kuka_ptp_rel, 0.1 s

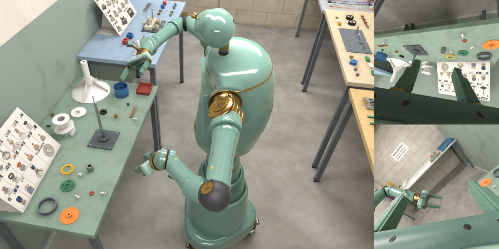R joints 86 68 -88 125 -28 19 -49, 430 -95 1201, 28 95 -13, 81 -31 -50, 110. L joints 61 83 -91 139 41 -37 50, 370 231 976, 54 -45 -71, 64 77 0, 56. Torso joints 388. Base. Camera 187 1061 1992, 0 -73 -69, -100 0 0

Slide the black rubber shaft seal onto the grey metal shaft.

R: PTP_REL {A1 -5.92, A2 -0.17, A3 3.71, A4 0.34, A5 7.06, A6 -6.61, A7 6.50}
L: PTP_REL {A1 -0.28, A2 -0.20, A3 -0.12, A4 -0.26, A5 -0.55, A6 0.19, A7 0.22}
SET_torso({t1 2.0})
